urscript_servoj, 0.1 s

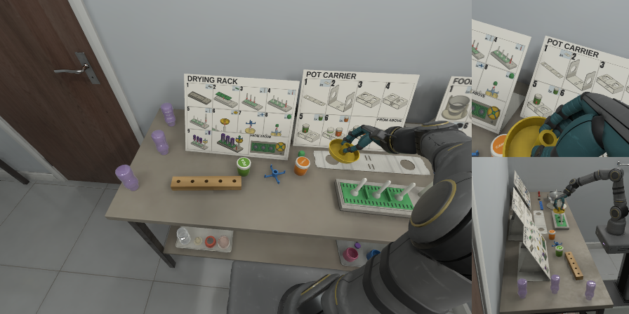R joints 56 9 23 110 51 48 -46, 475 -120 213, 7 50 -86, 99 -15 -1, 14, tips 13 26 104, 18 52 105, 3 54 105. Torso joints 531. Base. Head 5 50. Camera 16 165 679, 64 6 -77, 9 -100 0
servoj([0.9860, 0.1550, 0.3988, 1.9200, 0.8869, 0.8336, -0.8058])
rq_move(210)
set_thumb([0.013, 0.026, 0.104])
set_index([0.018, 0.052, 0.105])
set_middle([0.003, 0.054, 0.105])
set_torso([0.531])
set_base([0.000, 0.000, 0.0000])
set_head([0.0873, 0.8728])

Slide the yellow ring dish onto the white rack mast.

servoj([0.9889, 0.2188, 0.3463, 1.8040, 0.8256, 0.7995, -0.6902])
rq_move(255)
set_thumb([0.014, 0.037, 0.101])
set_index([0.017, 0.045, 0.103])
set_middle([0.003, 0.049, 0.103])
set_base([0.000, 0.000, -0.0001])
set_head([0.0871, 0.8744])
